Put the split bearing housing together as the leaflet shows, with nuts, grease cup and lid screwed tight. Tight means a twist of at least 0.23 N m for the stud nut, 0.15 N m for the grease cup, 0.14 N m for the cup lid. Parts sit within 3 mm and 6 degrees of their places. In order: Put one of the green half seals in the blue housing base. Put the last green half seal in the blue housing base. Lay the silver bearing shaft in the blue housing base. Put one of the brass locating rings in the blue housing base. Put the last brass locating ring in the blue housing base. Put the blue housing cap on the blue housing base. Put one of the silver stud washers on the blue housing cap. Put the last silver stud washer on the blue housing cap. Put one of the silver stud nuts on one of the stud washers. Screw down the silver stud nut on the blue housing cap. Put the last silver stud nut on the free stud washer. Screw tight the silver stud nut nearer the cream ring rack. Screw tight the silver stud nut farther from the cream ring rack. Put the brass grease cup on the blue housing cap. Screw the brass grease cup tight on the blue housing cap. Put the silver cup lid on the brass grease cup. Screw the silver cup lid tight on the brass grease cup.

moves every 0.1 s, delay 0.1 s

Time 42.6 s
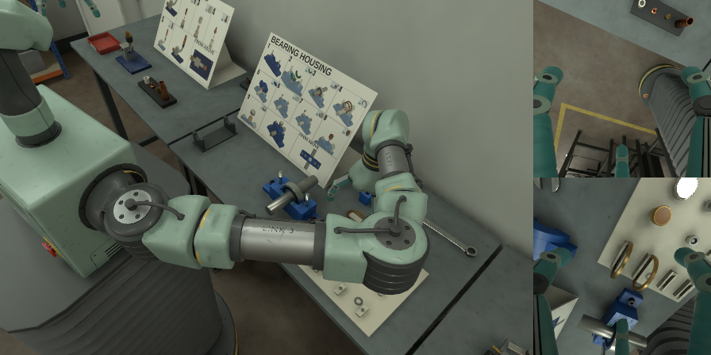C549 R561675380500600500424500435127t500429647i562536647m438536647e546612311 L356618512500600500600500505142t500582647i571459647m429459647e316588461

Rt500506500i490494500m510494500
Ri490494500m511494500
Rt500505500i490494500m510494500
Rt500506500i490494500m510494500
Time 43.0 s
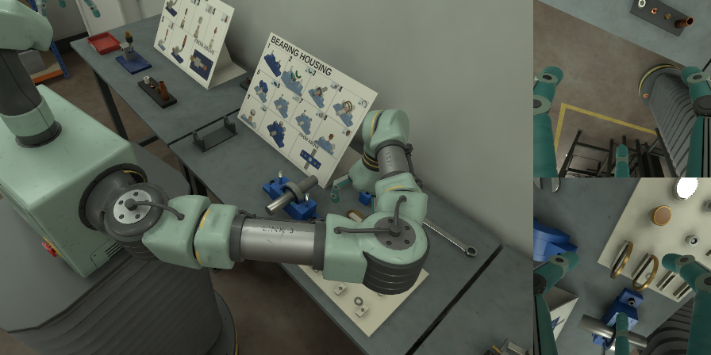C549 R561675380500600500424500435102t500437647i549528647m451529647e546612311 L356618512500600500600500505142t500582647i571459647m429459647e316588461

Rt500508500i490494500m511494500
Rt500508499i490494497m510494497
Rt500509500i490494493m510494493
Rt500509500i490494489m511494489
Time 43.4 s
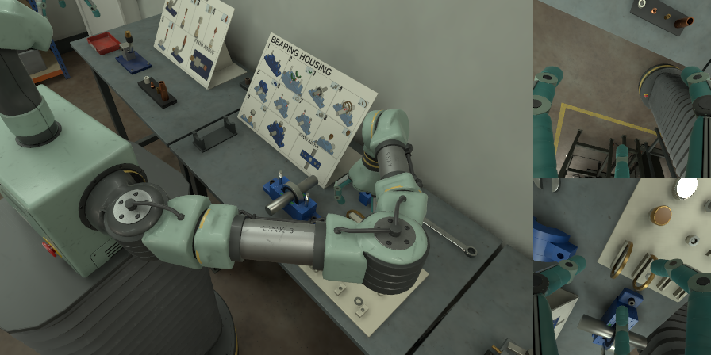C549 R561675380500600500424500435075t500447647i536521644m464521644e546612311 L356618512500600500600500505142t500582647i571459647m429459647e316588461

Rt500509500i489494489m511494489
Rt500511494i490494493m510494493
Rt500512490i491495497m509495497
Rt500512487i494497499m506497499
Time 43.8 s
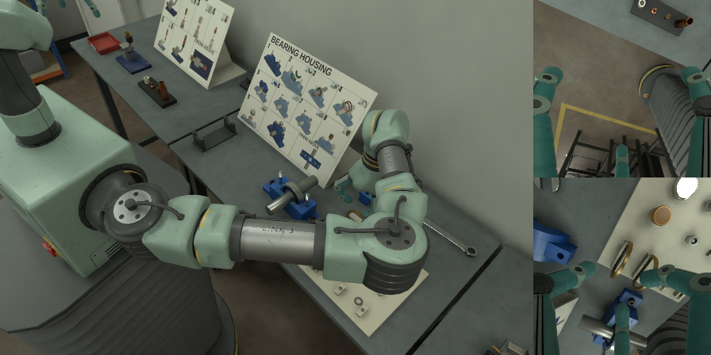C549 R561675380500600500424500435046t500461641i524514633m476514633e546612311 L356618512500600500600500505142t500582647i571459647m429459647e316588461

Rt500511491i495497499m505497499
Rt500509496i495497500m505497500
Rt500507499
Rt500505500i497498500
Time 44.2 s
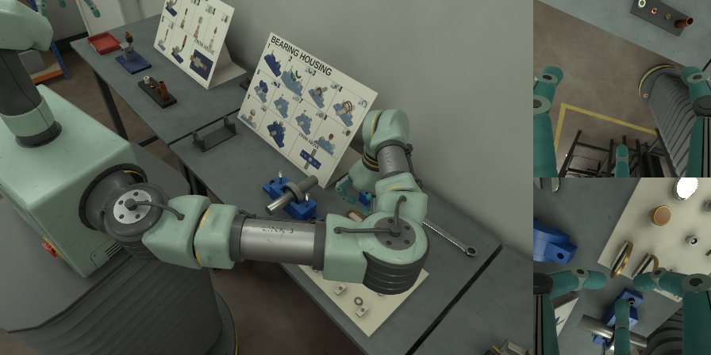C549 R561675380500600500424500435029t500474633i518510633m482510633e546612311 L356618512500600500600500505142t500582647i571459647m429459647e316588461

Rt500504500
Rt500503499i499499499m501499499
Rt500504498i495497497m505497497
Rt500501500i499500500m501500500
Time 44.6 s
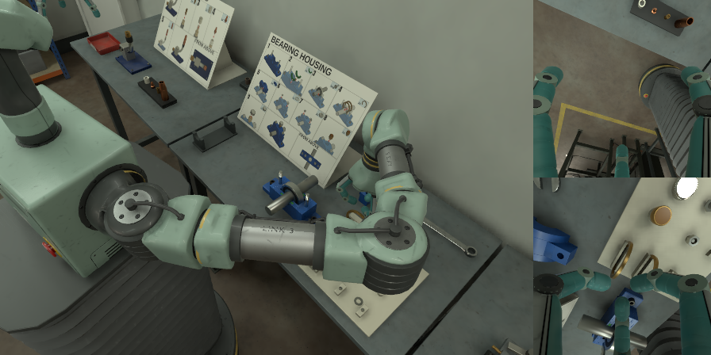C549 R561675380500600500424500435022t500478632i515509632m485509632e546612311 L356618512500600500600500505142t500582647i571459647m429459647e316588461

R500503499t500502499i497498498m503498498
R501514500t500502501i502502501m498501501
R501524500
R502529500
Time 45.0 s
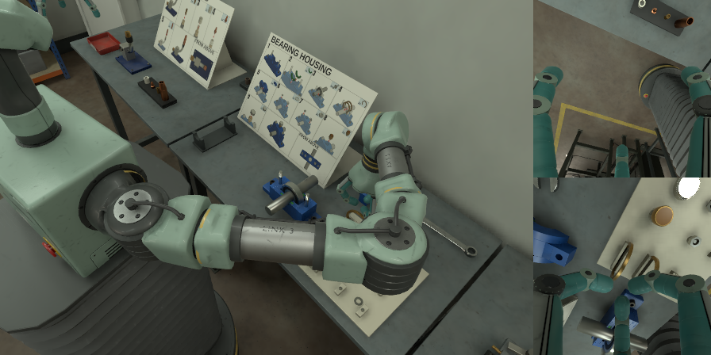C549 R561678380500600500424500435020t500481632i515509632m485509632e546614311 L356618512500600500600500505142t500582647i571459647m429459647e316588461

R501527499
R501521498
R500514498
hold
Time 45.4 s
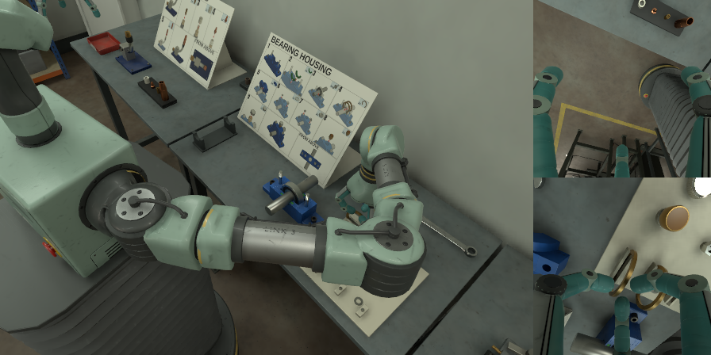C549 R561685380499600500424499435021t500481633i516510632m484509632e546616312 L356618512500600500600500505142t500582647i571459647m429459647e316588461

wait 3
R500498499
R500496499
hold
hold
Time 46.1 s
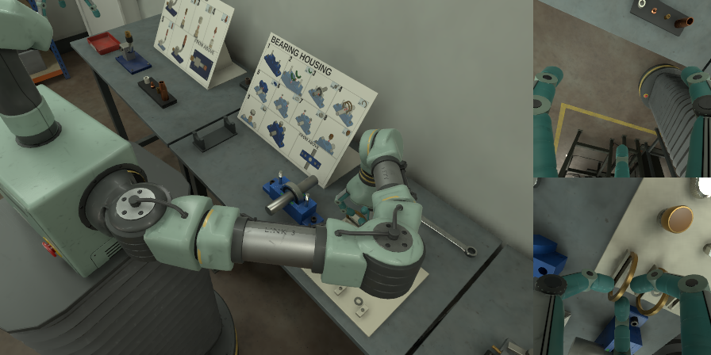C549 R561686380500600500424500435021t500481633i516510632m484509632e546617312 L356618512500600500600500505142t500582647i571459647m429459647e316588461

hold
hold
Rt500504500i497498500m503498500
Rt500505500i496497500m504498500
Rt500505500m504498500
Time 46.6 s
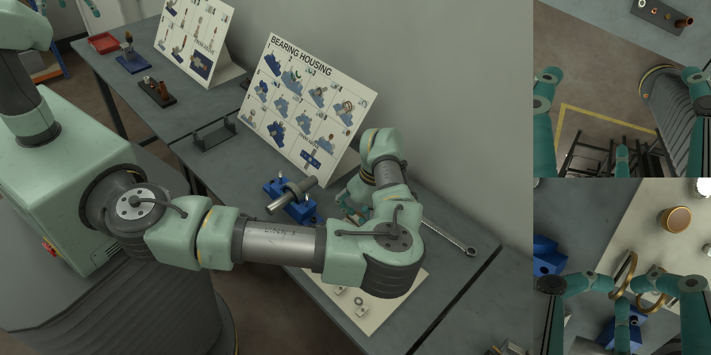C549 R561686380500600500424500435018t500483633i515509632m485508632e546617312 L356618512500600500600500505142t500582647i571459647m429459647e316588461

Rt500504500i496497500m504498500
Rt500504500i496498500m504498500
Rt500504500i496498500m504498500
Rt500499500i498499500m504497500
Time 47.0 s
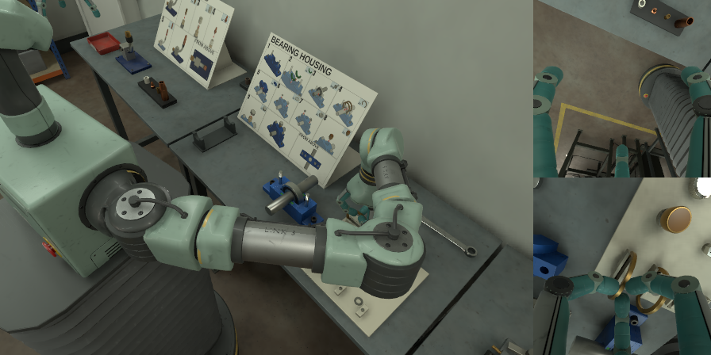C549 R561686380500600500424500435008t500488633i510506633m490506633e546617312 L356618512500600500600500505142t500582647i571459647m429459647e316588461

Rt500501499i499498499m501498499
R500497499t500504497i496497496m503497496
R500488499t500507495i494496494m505496494
R500475499i494496495m505496495
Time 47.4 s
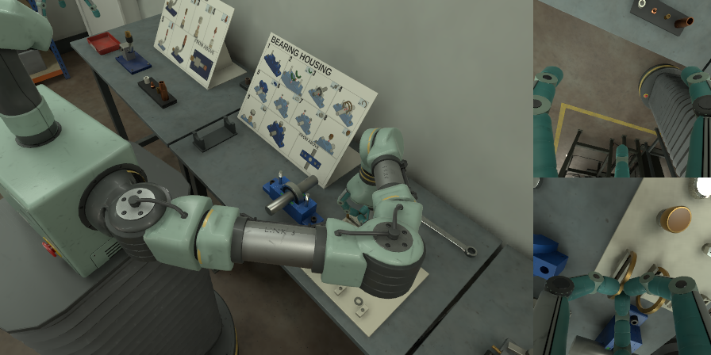C549 R561686380500600500424500435005t500488633i509505632m492505632e546617312 L356618512500600500600500505142t500582647i571459647m429459647e316588461

R499459499t500506496i495496497m505496497e499481500
R498447499t500506497e498475500
R493438502
R485436506i496495497
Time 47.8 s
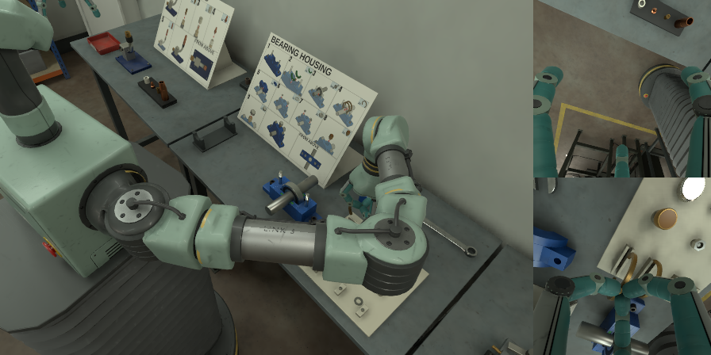C549 R561674380500600500424500435003t500490632i507505631m493505631e546610311 L356618512500600500600500505142t500582647i571459647m429459647e317588461

R472445514499500501500
R459459522
R449476529498500502500
R443488532498500502500
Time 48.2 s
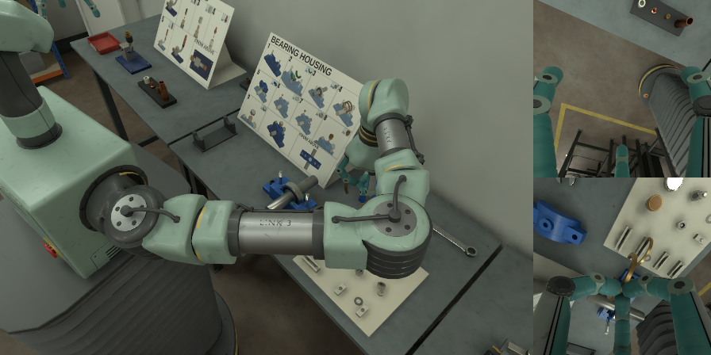C549 R553657385499600500424499435002t500490632i507505631m493505631e545603316 L356618512500600500600500505142t500582647i571459647m429459647e317588461

R442497533498500503500
R444502533
R449512531499500502500
R456523527499500502500
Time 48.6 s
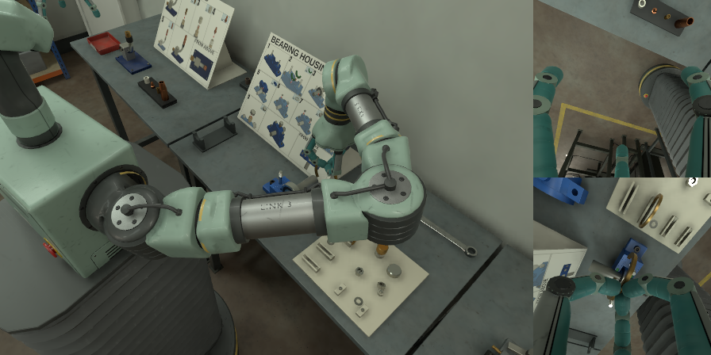C549 R534656396497600497424496435002t500490632i507505631m493505631e546602329 L356618512500600500600500505142t500582647i571459647m429459647e317588461

R469532519
R483536510
R493533504t500506495i497494496m504496496
R498527501
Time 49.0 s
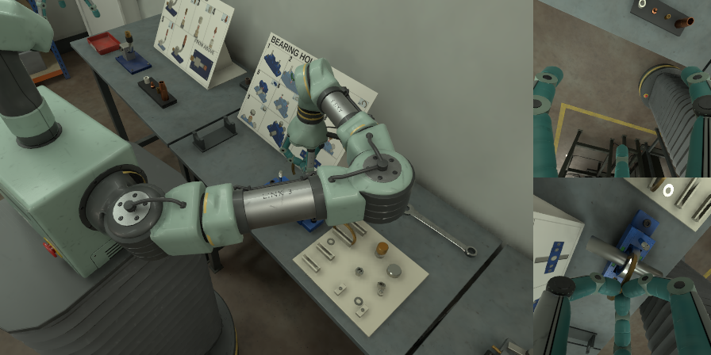C549 R525666402496600496424494435002t500490632i507505631m493505631e546608336 L355619512500600500600500505142t500582647i571459647m429459647e317588461

R499517500
hold
hold
hold
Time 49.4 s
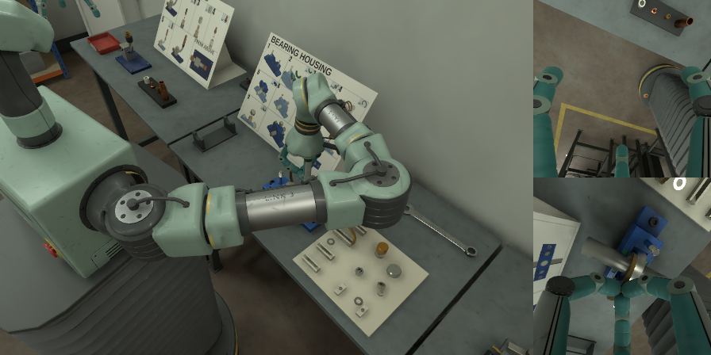C549 R524672402496600496424494435002t500489632i507504631m493504631e547611337 L356618512500600500600500505142t500582647i571459647m429459647e317588461

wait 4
R501499498
hold
hold
Ri498494497m503496497
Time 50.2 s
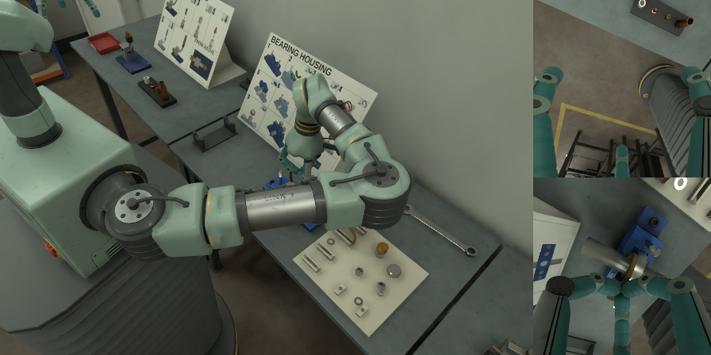C549 R525672402496600497424494435002t500489632i507504631m493504631e547611336 L356618512500600500600500505142t500582647i571459647m429459647e317588461

hold
hold
R499500498
R498501497501499499500
R496502496
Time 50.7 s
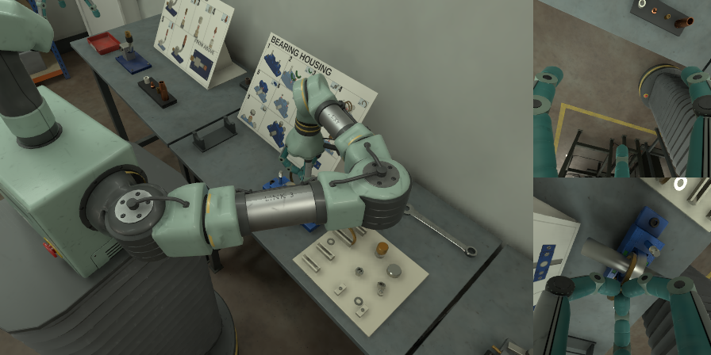C549 R525672402496600497424494435002t500489632i507504631m493504631e547611336 L356618512500600500600500505142t500582647i571459647m429459647e317588461

R496502495501499498500
R496503495501499498500
R497503496
R497504496502499499500
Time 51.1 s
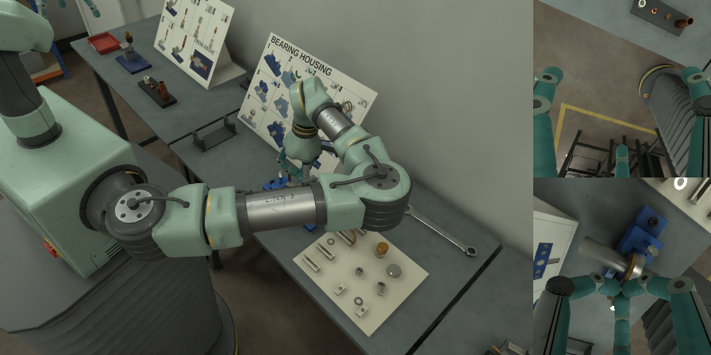C549 R523673401498600498425497434002t500489632i507504631m493504631e547612336 L356618512500600500600500505142t500582647i571459647m429459647e317588461

R498505497
R498506498501500499500
R499506498
R499506498501500499500
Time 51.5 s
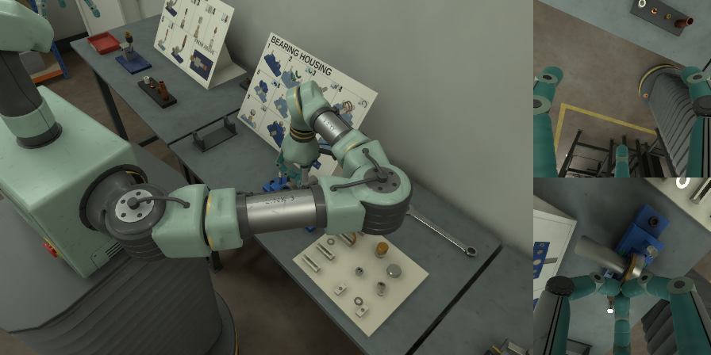C549 R523675401498600499425498434002t500489632i507504631m493504631e547613335 L356618512500600500600500505142t500582647i571459647m429459647e317588461

R500506498
R500506498502500498500
R500506499
R499506498502500498500
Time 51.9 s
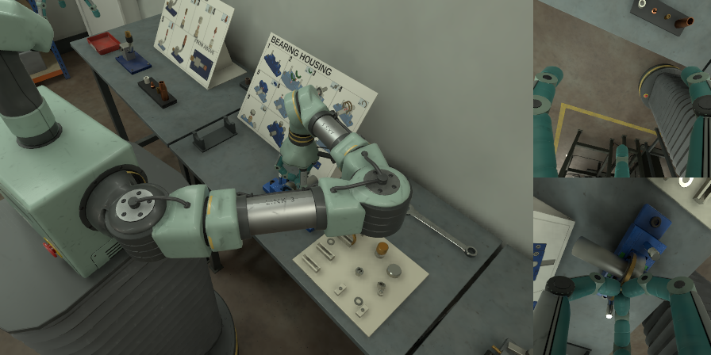C549 R523677401500600500425500434002t500489632i507504631m493504631e547614335 L356618512500600500600500505142t500582647i571459647m429459647e317588461

R499506498502500498500
hold
R500502498t500507495i498494498m502496498
hold
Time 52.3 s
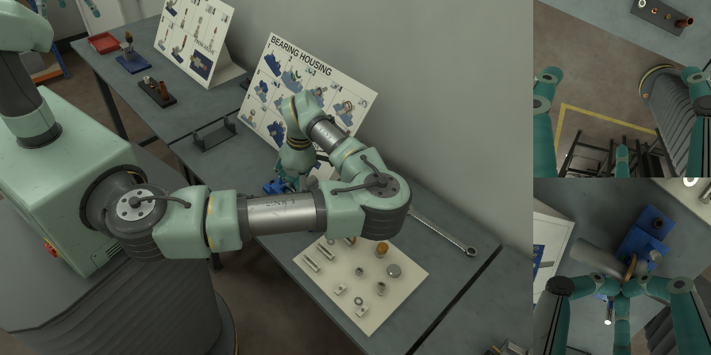C549 R522679401502600502425502434002t500489632i507504631m493504631e547615334 L356618512500600500600500505142t500582647i571459647m429459647e317588461

hold
hold
Rt500505496i499496498
Rt500502499i500499500m501499500
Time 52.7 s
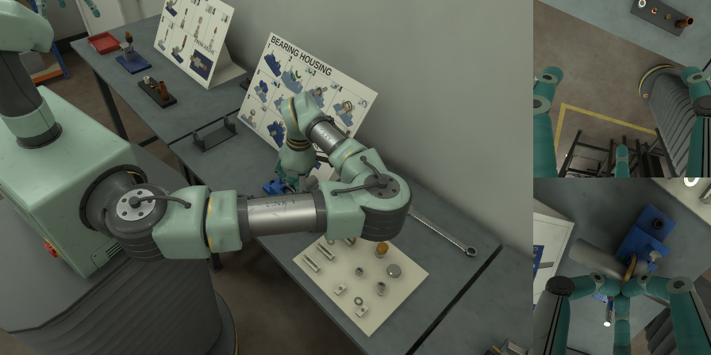C549 R523680401502600502425503434002t500489632i507504631m493504631e547615334 L356618512500600500600500505142t500582647i571459647m429459647e317588461

Rt500499500i501500500m499500500
Rt500498500i502501500m498501500
Rt500497500i503501500m497502500
Rt500496499i504502500m496502500
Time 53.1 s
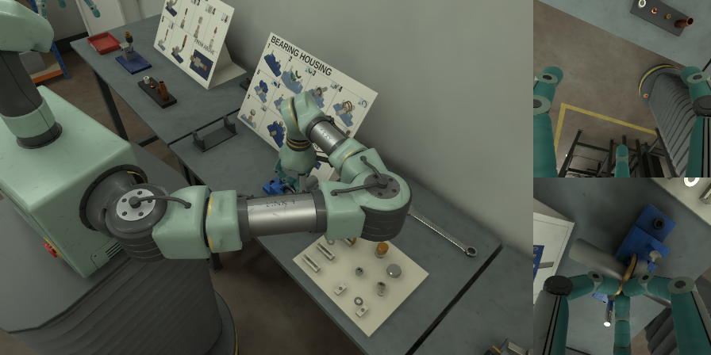C549 R523680401502600502425503434007t500486633i509505632m491505631e547615334 L356618512500600500600500505142t500582647i571459647m429459647e317588461

Rt500496499i506503500m495503500
Rt500498500i505503501m496502501
Ri503502501m497502501
Rm498501501
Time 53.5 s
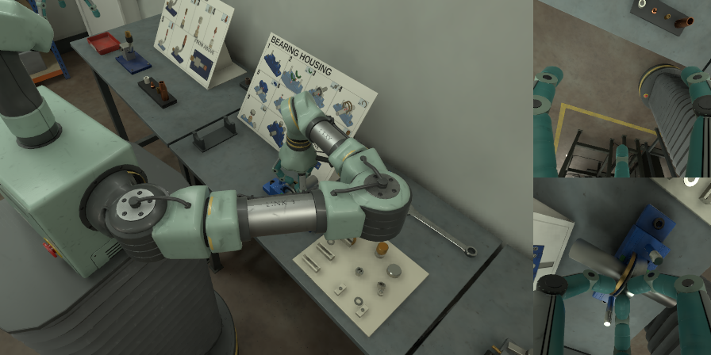C549 R523680401502600502425503434016t500483632i514508632m487508632e547615334 L356618512500600500600500505142t500582647i571459647m429459647e317588461

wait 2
R502485497t500498500i502501500m498501500
R507471493
R520464481
R532469467499501501500
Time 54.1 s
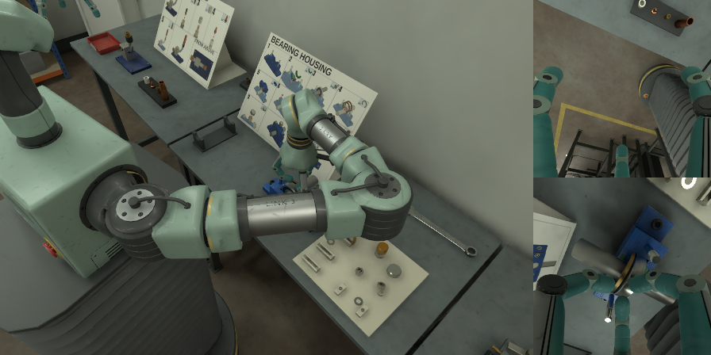C549 R524675400502600502425503434021t500481632i516509632m484509632e547612331 L356618512500600500600500505142t500582647i571459647m429459647e317588461

R543483456
R547496451499501502500
R547505452
R543510456499500501500
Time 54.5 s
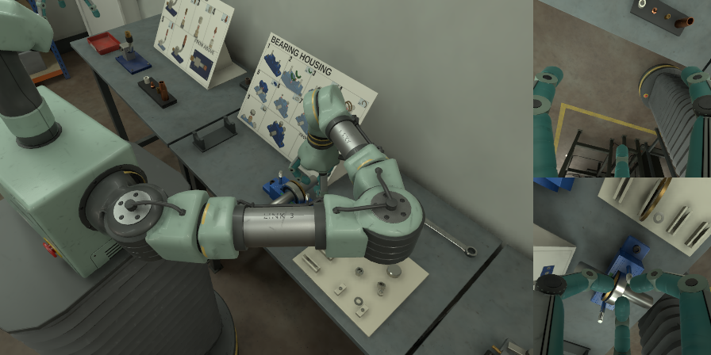C549 R537670387501600501425501434022t500481632i516509632m484509632e546611314 L356618512500600500600500505142t500582647i571459647m429459647e317588461

R537514463499500501500
R530516469e495505475
R522516476
R517512481
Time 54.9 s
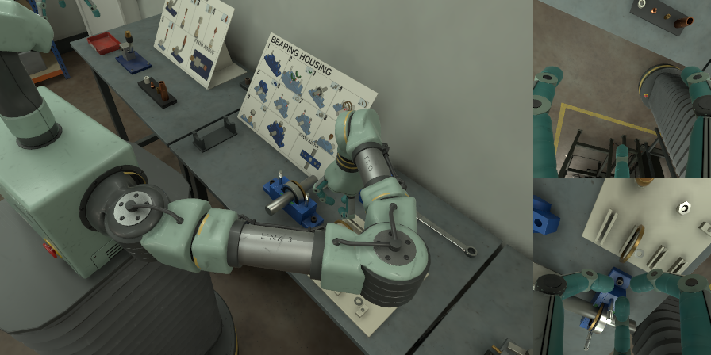C549 R548673377499600501425500434022t500481632i516509632m484509632e545613306 L356618512500600500600500505142t500582647i571459647m429459647e317588461

R510508488
R506504493
hold
hold
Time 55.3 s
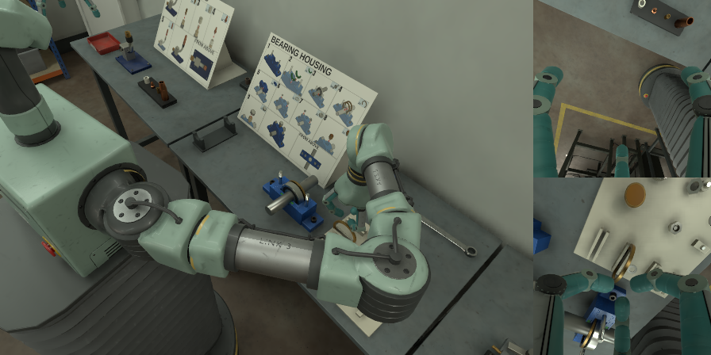C549 R552677372499600500425500434022t500481632i516509632m484509632e544614302 L356618512500600500600500505142t500582647i571459647m429459647e316588461

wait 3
R499498499
R498498499
hold
hold
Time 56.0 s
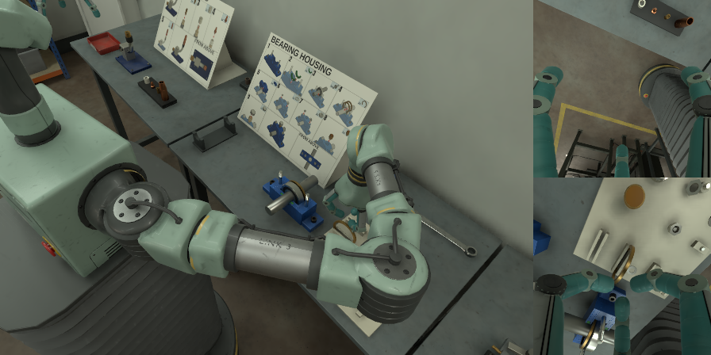C549 R552677372500600500425500434022t500481632i516509632m484509632e544614302 L356618512500600500600500505142t500582647i571459647m429459647e316588461

hold
R499508499
R499516499
R499522499
R499521499
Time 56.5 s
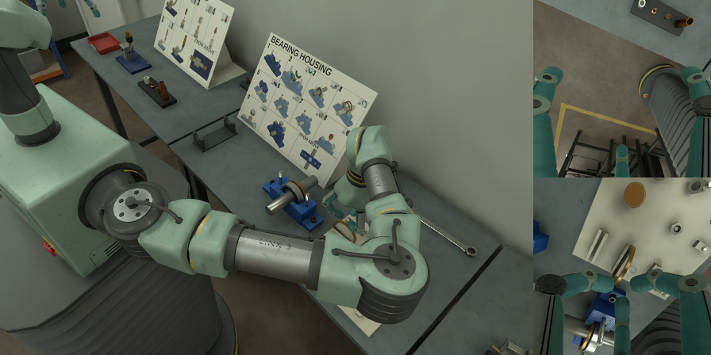C549 R552680372499600500425500434022t500481632i516509632m484509632e544615302 L356618512500600500600500505142t500582647i571459647m429459647e316587461

R499517499
R499512499
hold
R500502499
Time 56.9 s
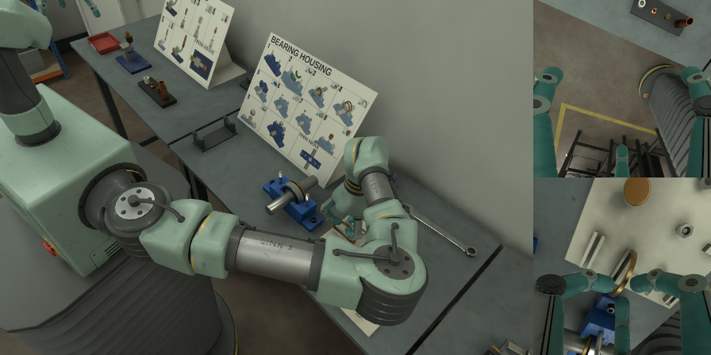C549 R552685372499600500425500434022t500481632i516509632m484509632e544617302 L356618512500600500600500505142t500582647i571459647m429459647e316587461

hold
hold
Rt500505500i496498500m503498500
Rm504497500
Rt500505500i496498500
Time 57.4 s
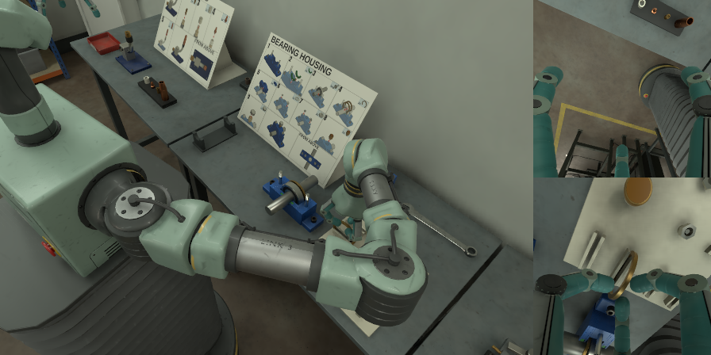C549 R552686372500600500425500434018t500484633i515508633m485509633e544617302 L356618512500600500600500505142t500582647i571459647m429459647e316587461

Rt500504500i496498500m504498500
Rt500504500i496498500m504498500
Rt500504500i496497500m504498500
Rt500499500i500499500m504497500
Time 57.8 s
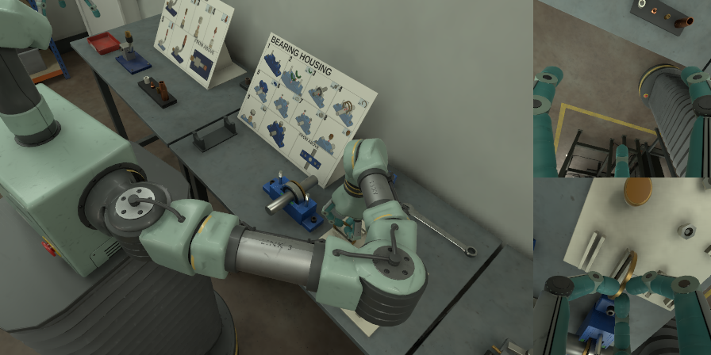C549 R552686372500600500425500434008t500489633i510506633m490506633e544617302 L356618512500600500600500505142t500582647i571459647m429459647e316588461

Rt500501499i498498498m502498498
R500498499t500504496i495497495m504497495
R500488499t500507495i492496494m506496494
R500474499i494496496m504497496
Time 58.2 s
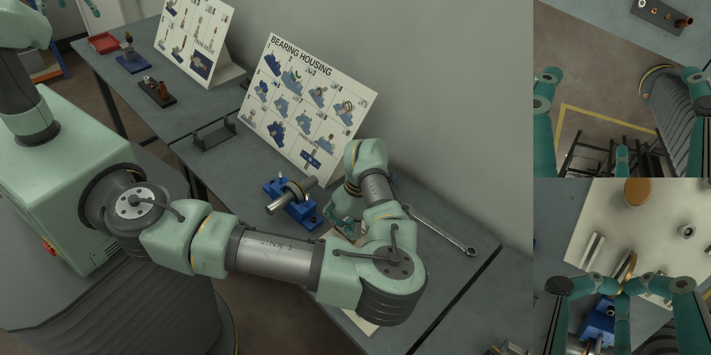C549 R552686372499600500425500434004t500489632i508505631m493505631e544617302 L356618512500600500600500505142t500582647i571459647m429459647e316588461

R500457499t500506497
R498444499m504496497
R494438503i496495497
R487439508500500499500
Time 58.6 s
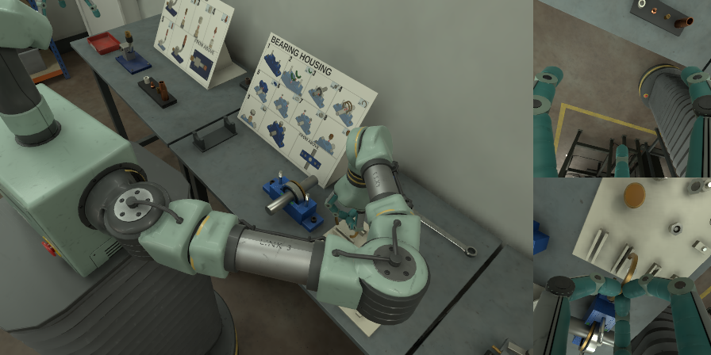C549 R552676372500600500425500434003t500490632i507505631m493505631e544614301 L356618512500600500600500505142t500582647i571459647m429459647e316587461

R474449517
R461461526501500499500e504479528
R451476532501500499500
R445487536501501499500
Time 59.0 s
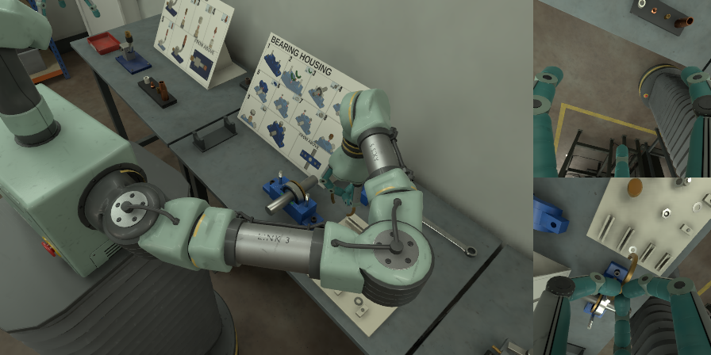C549 R544658378501600501425501434002t500490632i507505631m493504631e545606308 L356618512500600500600500505142t500582647i571459647m429459647e317588461

R442496537501501498500
R441502536
R447513533502500499500t500506495i497495497m504496497
R455523528
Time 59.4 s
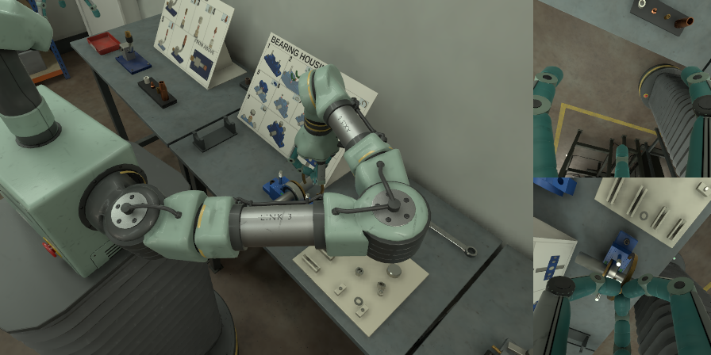C549 R528656388503600502424503435002t500490632i507505631m493504631e546604320 L356618512500600500600500505142t500582647i571459647m429459647e317588461

R470531518502500500500
R484534509
R493532502
R498526500
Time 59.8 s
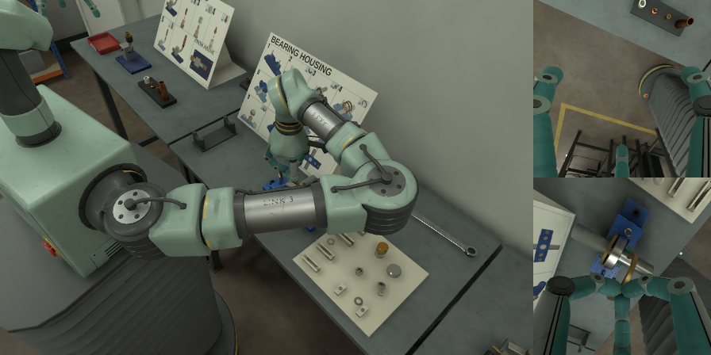C549 R516664396504600503424505435002t500490632i507505631m493504631e547608331 L355619512500600500600500505142t500582647i571459647m429459647e317588461

R499516499
hold
R499502499i498494498m503496498
hold
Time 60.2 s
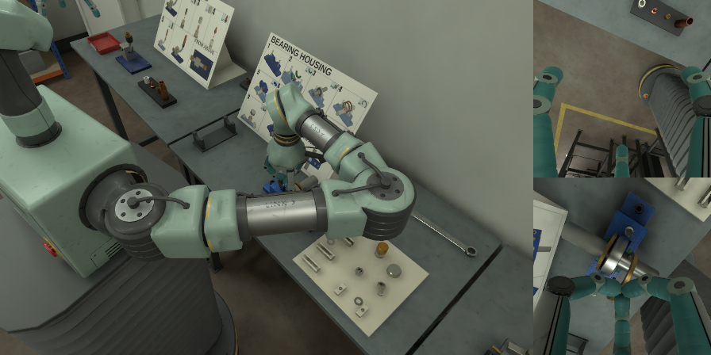C549 R516671396503600504424505435002t500490632i507505631m493504631e547612332 L356618512500600500600500505142t500582647i571459647m429459647e316588461

hold
hold
R501500499500499499500
R503502499
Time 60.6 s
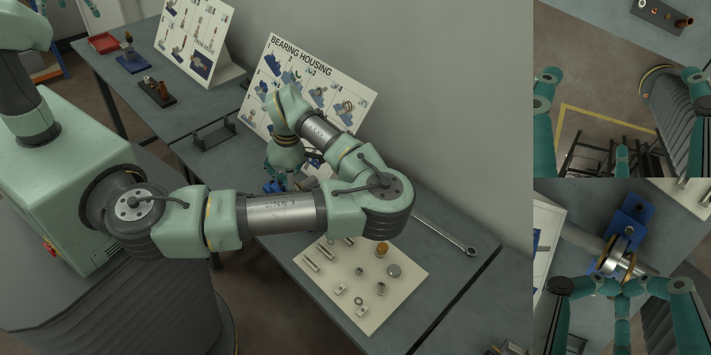C549 R515672396504600504424505435002t500489632i507504632m493504631e547612332 L356618512500600500600500505142t500582647i571459647m429459647e316588461

R504503499500499498500
R505504500500499497500
R505505500500499497500
R503506499
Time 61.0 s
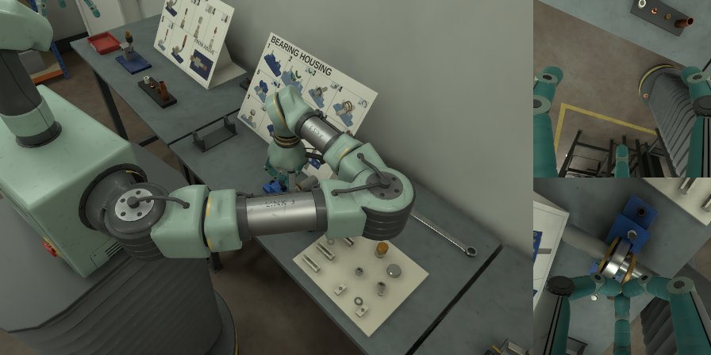C549 R517673397506600504425507434002t500489632i507504632m493504631e547612332 L356618512500600500600500505142t500582647i571459647m429459647e317588461

R503506499
R502506499
R501507499499500500500t500507495i498494497m502495498
R500507499
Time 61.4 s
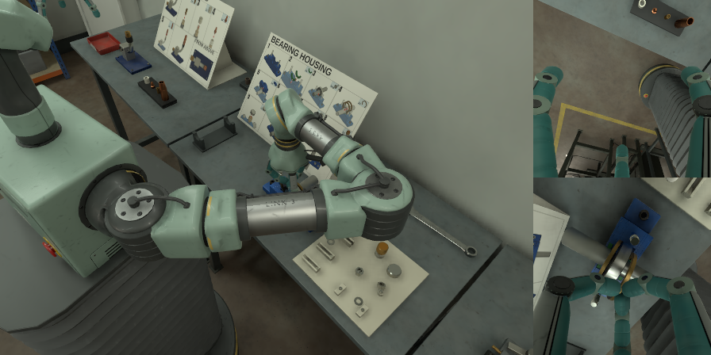C549 R518676397507600503425507434002t500489632i507504632m493504631e547614333 L356618512500600500600500505142t500582647i571459647m429459647e317588461

R500507499499500501500
R500508499498500502500
R501508499
R501508499498500503500
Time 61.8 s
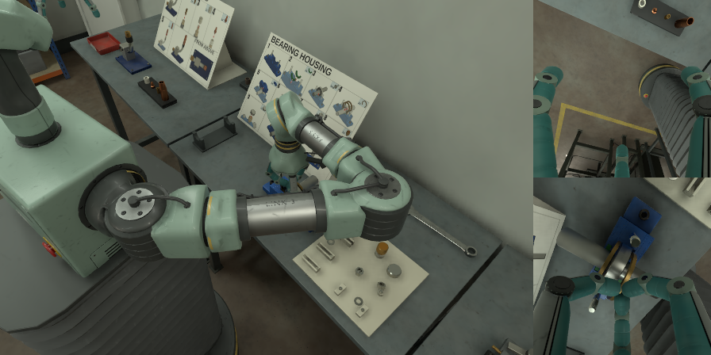C549 R518678397506600502425505434002t500489632i507504631m493504631e547614333 L355618512500600500600500505142t500582647i571459647m429459647e317588461

R501506499
R501504499
hold
hold
